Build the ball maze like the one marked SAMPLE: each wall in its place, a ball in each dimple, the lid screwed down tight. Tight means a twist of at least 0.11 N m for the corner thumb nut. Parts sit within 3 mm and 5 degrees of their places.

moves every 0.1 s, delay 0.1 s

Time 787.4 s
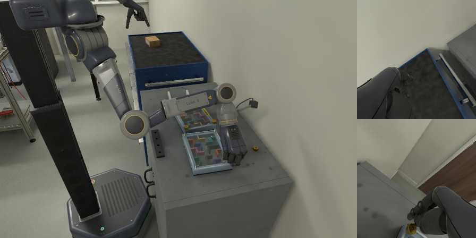C536 R547649384500600499525499403000t515556619i524548625m505543620r490542558l479541552e465615393 L444587576500600500406500467071t515512623i515396624m506456574r490459566l479461560e347559589

Rt501497502i498495498m501503503r500500501l500500501
Rt501492504i499497499m501506504r500500502l500500502
Rr500499503l500499502
Rl500499502
Rr500499502l501499502
Rt500492503
Rr500500501
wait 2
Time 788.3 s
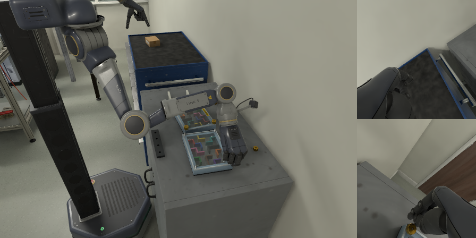C536 R547649384500600499525499403000t515555619i524549625m505543620r490541562l479539556e465615393 L444587576500600500406500467071t515512623i515396624m506456574r490459566l479461560e347559589

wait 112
R498499503
R498496503
R499493503t500493503
R499490502t500495502i498496498m501505503r500500499l500501499
R499488501t500496502i498497498m501504503r500500498e504494495
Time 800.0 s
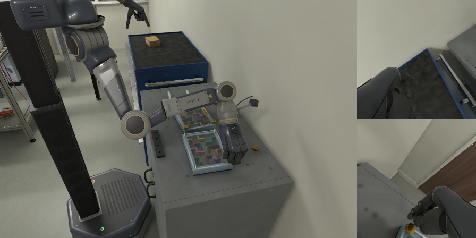C536 R547647385500600500525500403000t516555619i524548625m505543620r490541562l479540556e466615393 L445587576500600500406500467071t515512623i515396624m506456574r490459566l479461560e347559589

R500487501500499500500
R502489504500494500500t500492503i499501500m501507504r499500500
R503492509500488500500t500487504i501504500m501510504r500500502l500499502
R504494511500485500500t499477505i501512501m501519505r500498503l500498503
R504496512500484500500t499482505i501507501m501513505r500499503
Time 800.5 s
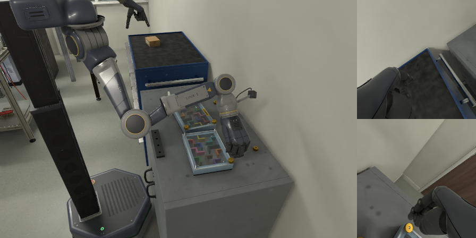C536 R548642387500600500537500407000t516555618i524549624m505544620r490541562l479540556e466613391 L444587576500600500406500467071t515512623i515396624m506456574r490459566l479461560e347559589

R504498513500483500500t499473507i501514502m501518506r500500502l500500502
R504500513501483500500t499478507i501510502m501516507r500500502
R505500513501484500500t500471507i500518502m501519506r500500502
R505499513500484500500i501519503m501525508l500500501e497499495
R504499512500484500500t500469508
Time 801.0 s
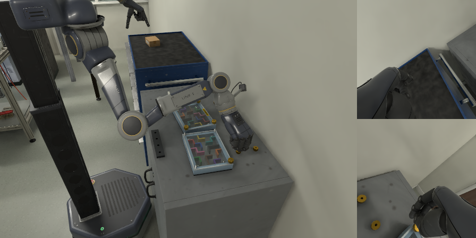C536 R551641395500600500564500423000t516556615i523552622m505546616r490540566l479539559e464614390 L444587576500600500406500467071t515512623i515396624m506456574r490459566l479461560e347559589

R504499511500483499500t499468509i501515503m501523509
R504500512500483499500i499505501m500507501
R505500512500484500500i499502500
R505501513501484500500
R505502513501484500500
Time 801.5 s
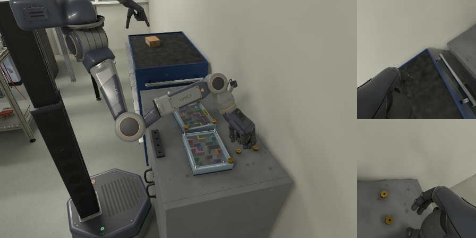C536 R555642402500600500586500449034t515522625i524571625m506571625r490540566l478539560e462614388 L444587576500600500406500467071t515512623i515396624m506456574r490459566l479461560e347559589

R504505512500484500500e498498496
R503509511500484499500
R502515509501488499500
R500519506501492500500
R500513503500496500500
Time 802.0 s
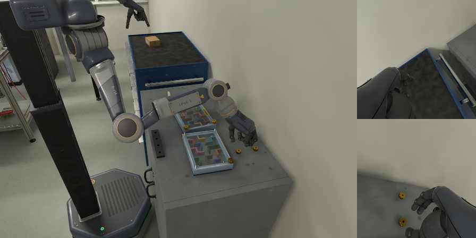C536 R557648408500600500596500472034t515522625i524571625m506571625r490540566l478539560e460615388 L444587576500600500406500467071t515512623i515396624m506456574r490459566l479461560e347559589

hold
hold
hold
hold
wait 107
R499507499
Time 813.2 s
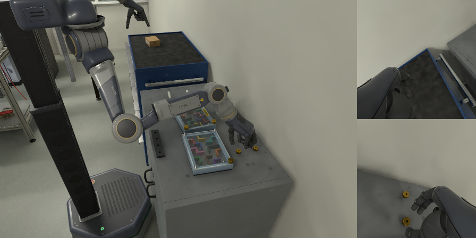C536 R557649408500600500596500473034t515522625i524571625m506571625r490540566l478539560e459615388 L444587576500600500406500467071t515512623i515396624m506456574r490459566l479461560e347559589

R499514499t500502500
R500516499i500499500m500499500
R499514500t500503500i500497500m500497500
R499511501t500506499i500498500r500501499l501500499
R499508500t500501500i500498500r500501500l501500500
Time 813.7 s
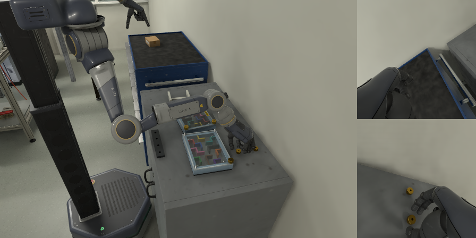C536 R557657408500600500596500473030t515525625i524569625m506569625r490540566l478539560e458617390 L444587576500600500406500467071t515512623i515396624m506456574r490459566l479461560e347559589

R500505500
hold
R499500499
hold
hold
R499499500
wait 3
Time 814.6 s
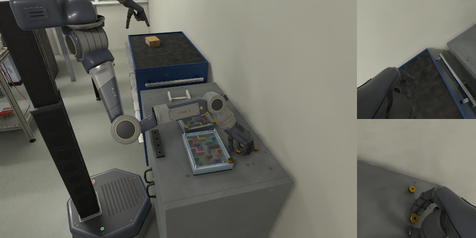C536 R557659408500600500596500473028t515525625i524568625m506568625r490541566l479539560e457618390 L444587576500600500406500467071t515512623i515396624m506456574r490459566l479461560e347559589

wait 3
Rt500502500i500499500m500498500
Rt500506500i500496500m500495500
Ri500496500
Rt500506500i500496500m500495500
Rt500505500i500496500m500495500
Rt500505500i500496500m500495500
Rt499500499i500495500m500500499
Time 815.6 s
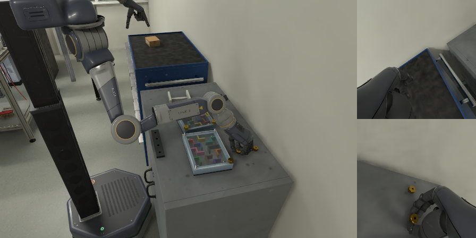C536 R557659408500600500596500473015t516532625i524563625m506562626r490541566l479539560e457618390 L444587576500600500406500467071t515512623i515396624m506456574r490459566l479461560e347559589

Rt500504499i500499500m500498499
Rt500510497i499498499m500496498r500500499l500500499
Rt501514496i499497498m500494498r500500497l500500497
Rt501512496i499496498
Rt501510497r500500497l501500497
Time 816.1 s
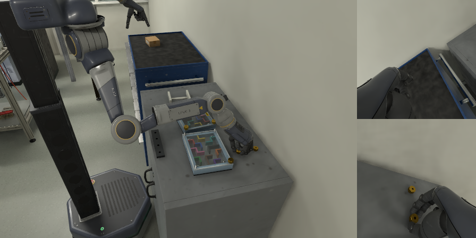C536 R557659408500600500596500473012t515534624i523562625m506561625r490540565l479539558e457618390 L444587576500600500406500467071t515512623i515396624m506456574r490459566l479461560e347559589

Ri499495499r500500497l501501497
hold
Rr500500497l500500498
Rt500510497l500500498
Rr500501497l500500498
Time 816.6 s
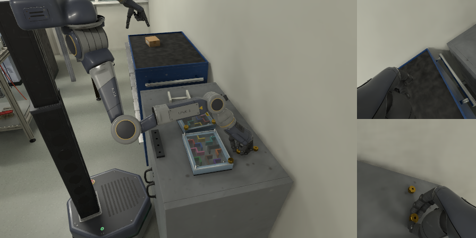C536 R557659408500600500596500473012t516534624i523562625m506561625r490540560l479540554e457618390 L444587576500600500406500467071t515512623i515396624m506456574r490459566l479461560e347559589

hold
R499497500
R500494500r500501498l500501499e502496496
R500490499
R499487499
R499483499r499501499l500501499
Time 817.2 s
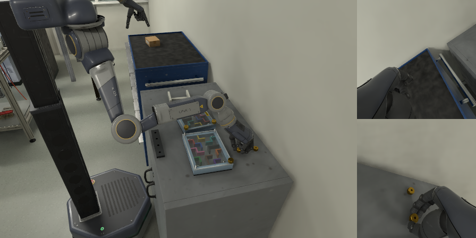C536 R557656408500600500596500473012t516534624i523562625m506561625r490542557l479541551e458617389 L444587576500600500406500467071t515512623i515396624m506456574r490459566l479461560e347559589

R498480499500499500500
R495478498500496500500
R491478495500493500500
R486482492500489500500
R482487489500485500500e483498486
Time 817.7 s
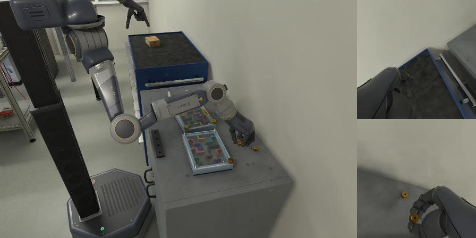C536 R555646407500600500598500479012t516534624i523562625m506561625r490543556l478542551e458615387 L444587576500600500406500467071t515512623i515396624m506456574r490459566l479461560e347559589

R480492487500483500500e480498486
R480493487501483500500t500511497i499494498m500493498
R479495488501483500500i499493498
R479496488500483500500
R480498488500483501500t500512496
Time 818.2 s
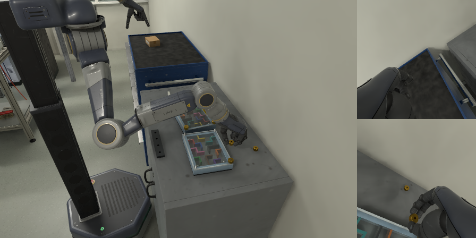C536 R544641400501600500599499512012t516534625i523561625m506561626r490543556l478542551e445615380 L444587576500600500406500467071t515512623i515396624m506456574r490459566l479461560e347559589

R480498488500483501500
R480499487500483500500
R480500487500484500500
R480500487500484500500e491504502
R479500488500483500500e494507506
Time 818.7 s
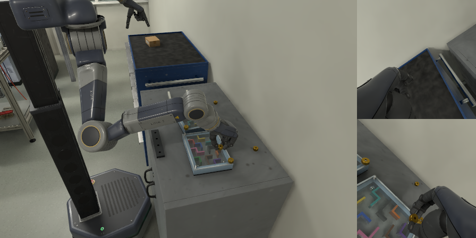C536 R533641393500600500590500543012t515534624i523561625m506561626r490543556l478542551e438615378 L444587576500600500406500467071t515512623i515396624m506456574r490459566l479461560e347559589

R479500489500483501500e497506506
R480499488500483501500t500513496m500493497e499504504
R480500488500483500500t500514496e500503504
R480501488500483500500e500503503
R480503487500483501500e502502503
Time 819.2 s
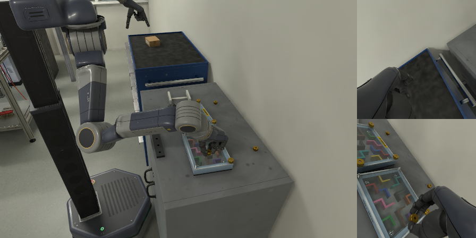C536 R524641388501600500574500567012t515534624i523561625m506561626r490543556l478542551e436618380 L444587576500600500406500467071t515512623i515396624m506456574r490459566l479461560e347559589

R481505488500483501500t501514495m499492496e503502503
R483508490500485500500e502502504
R486511492500489500500e500502502
R491507495500494501500
hold
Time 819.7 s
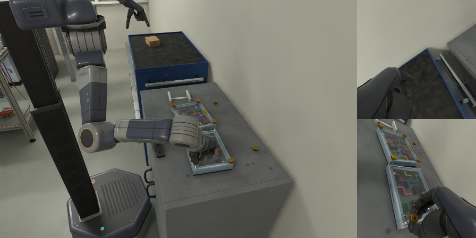C536 R514645382501600500552500585011t516534624i523561625m506560625r490543556l478542551e437619382 L444587576500600500406500467071t515512623i515396624m506456574r490459566l479461560e347559589

hold
hold
hold
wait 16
Rt500514496i499493497m500493497
hold
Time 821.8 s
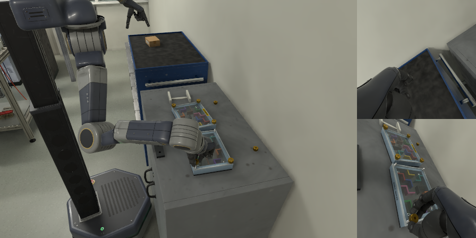C536 R514645382500600500551500586011t516534624i523561625m506560625r490543556l478542551e437619382 L444587576500600500406500467071t515512623i515396624m506456574r490459566l479461560e347559589

hold
hold
hold
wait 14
R500502500
R500503500
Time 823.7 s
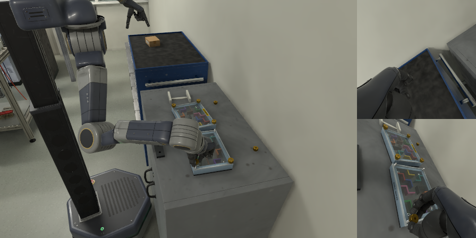C536 R514645382500600500551500586011t515534625i523560625m506560625r490543556l478542551e437619382 L444587576500600500406500467071t515512623i515396624m506456574r490459566l479461560e347559589

R500503501
R500502500
R499501500
hold
hold
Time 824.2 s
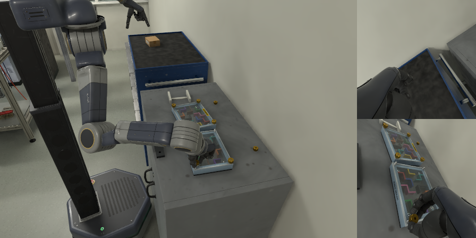C536 R514647382500600500551500586011t515534625i523560625m506560625r490543556l478542551e437619382 L444587576500600500406500467071t515512623i515396624m506456574r490459566l479461560e347559589

R499500499
hold
hold
hold
R499499500
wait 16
Rt502515495i499495499
hold
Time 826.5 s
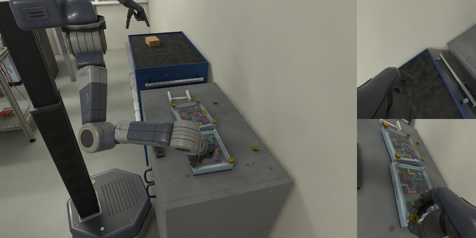C536 R514647382500600500551500586011t515534625i523560625m506560625r490543556l478542551e437619382 L444587576500600500406500467071t515512623i515396624m506456574r490459566l479461560e347559589

hold
hold
Rt500514496i499493498
hold
hold
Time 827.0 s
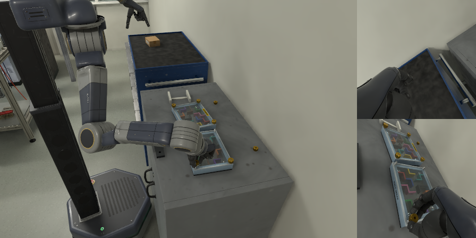C536 R514647382500600500551500586011t516534625i523561625m506560625r490543556l478542551e437619382 L444587576500600500406500467071t515512623i515396624m506456574r490459566l479461560e347559589

hold
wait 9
Rt499514495
hold
hold
hold
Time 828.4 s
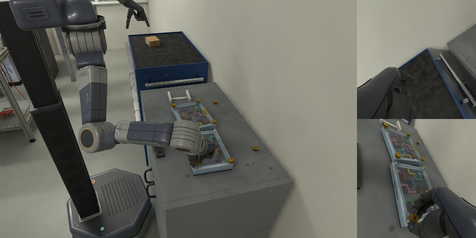C536 R514647382500600500551500586011t515534625i524561625m506560625r490543556l478542551e437619382 L444587576500600500406500467071t515512623i515396624m506456574r490459566l479461560e347559589

hold
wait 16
R499500499
R499501499
R499501499
R499501500
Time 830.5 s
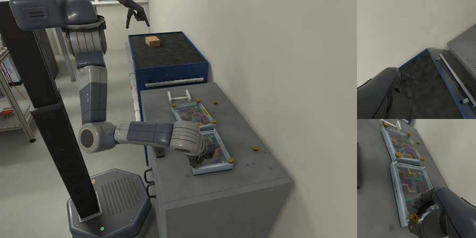C536 R514647381500600500551500586011t515534624i524561625m506560625r490543556l478542551e437619382 L444587576500600500406500467071t515512623i515396624m506456574r490459566l479461560e347559589

R499502500
R499502500
hold
R499500499
hold
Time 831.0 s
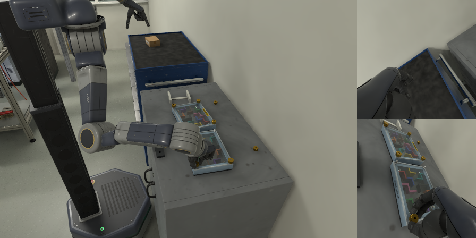C536 R514648381500600500551500586011t515534624i524561625m506560625r490543556l478542551e437620383 L444587576500600500406500467071t515512623i515396624m506456574r490459566l479461560e347559589

R499500500
hold
hold
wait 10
Rt501513496i499493497
hold
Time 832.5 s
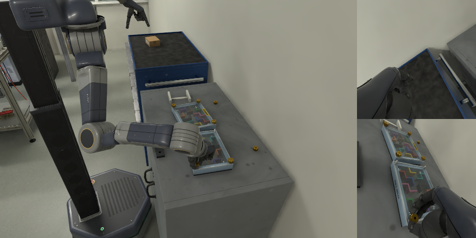C536 R514648381500600500551500586011t515534624i524561625m506560625r490543556l478542551e437620383 L444587576500600500406500467071t515512623i515396624m506456574r490459566l479461560e347559589

hold
hold
hold
hold
Rt501512497i499494499m500494498
Rt500509497i499495499m500495498
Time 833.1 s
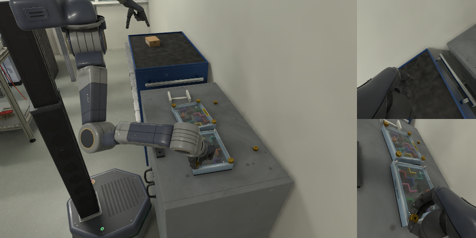C536 R514648382500600500551500586012t515534625i524561625m506560625r490543556l478542551e437620383 L444587576500600500406500467071t515512623i515396624m506456574r490459566l479461560e347559589

hold
hold
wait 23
Rt501510497
hold
hold
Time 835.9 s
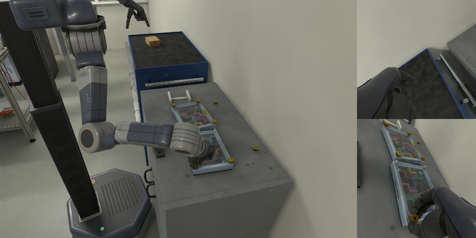C536 R514648382500600500551500586012t515533624i524561625m506561625r490543556l478542551e437620383 L444587576500600500406500467071t515512623i515396624m506456574r490459566l479461560e347559589

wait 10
R499500500
R499501500
R499502500
R499502499
R499502499
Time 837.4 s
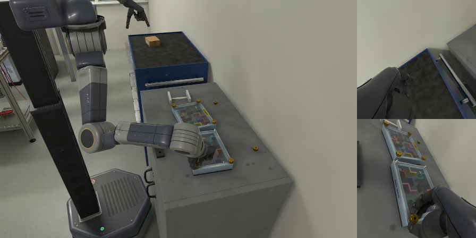C536 R514649382500600500551500586012t516533624i524561625m506560625r490543556l478542551e437620383 L444587576500600500406500467071t515512623i515396624m506456574r490459566l479461560e347559589

R499501500
hold
hold
hold
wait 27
R499500500500505499500e499506508
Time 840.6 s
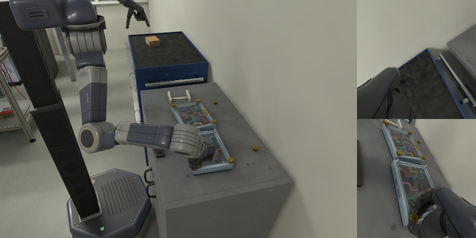C536 R514650381500600500551500586012t516533624i524561625m506560625r490543556l478542551e437620383 L444587576500600500406500467071t515512623i515396624m506456574r490459566l479461560e347559589

R499500500500512499500e498512517
R500500500500520500500e498516526
R500500499500525500500t500512497i499494498e498518532
R500500499500527500500t500511497i499495498e498518534
R500501499499527500500t500513496e498516534
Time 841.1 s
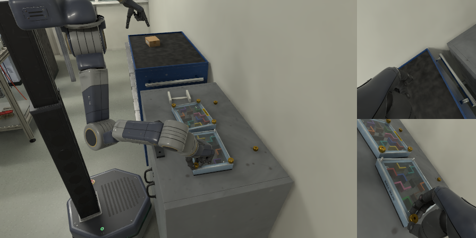C536 R514650382500600501579500561012t515533625i524560625m506560625r490543556l478542551e435628397 L444587576500600500406500467071t515512623i515396624m506456574r490459566l479461560e347559589

R500501499499527500500t501514496i499494498m500494498e498513534
R500500499500528500500t501515496e496510531
R500500499500528500500
R500501499500527500500
R500501499500527500500t501515495
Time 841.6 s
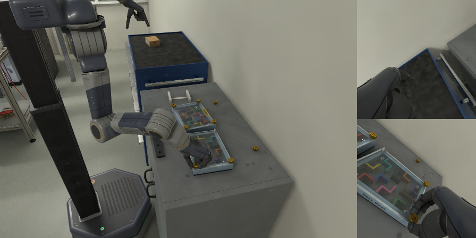C536 R514650382500600500598500519011t515533625i524560625m506560625r490543556l478542551e434633411 L444587576500600500406500467071t515512623i515396624m506456574r490459566l479461560e347558589

R500500499500527500500
R500500499500527500500
R500500499499527500500
R500500499499527500500
R500500499500527500500
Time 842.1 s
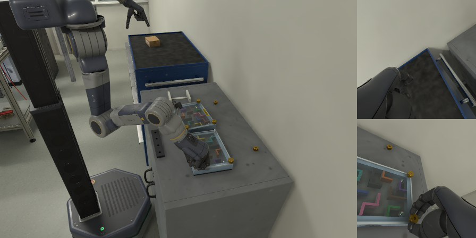C536 R514650382500600500595500468011t515533625i524560625m506560625r490543556l478542551e430635420 L444587576500600500406500467071t515512623i515396624m506456574r490459566l479461560e347559589

R500500498500527500500
R500501498500527500500
R500501498500527500500
R500501498500528500500
R500501498500528500500
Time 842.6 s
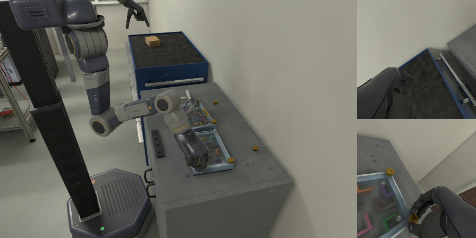C536 R514650382500600500562500422011t515533625i524560625m506560625r490543556l478542551e430635421 L444587576500600500406500467071t515512623i515396624m506456574r490459566l479461560e347559589

R499501498500527500500
R499501498500527501500e516497485
R499501498500527501500e519496483
R499501498501528501500
R499501498501527501500
